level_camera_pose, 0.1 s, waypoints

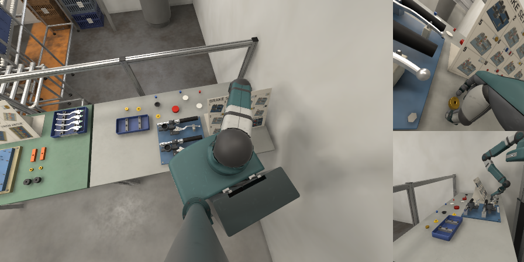R 140 1052 301, -2 100 -6, 28 6 96, 25, tips 15 19 124, 15 75 126, 6 44 74. Base. Head -25 68. Camera 1069, 0 93 37, 100 0 0
R535763325498600494528506596025t500500500i500500500m500500500 B500500500 E500500

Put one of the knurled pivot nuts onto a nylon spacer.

R535763325498600494528507596025i499501501m500500499 E501498
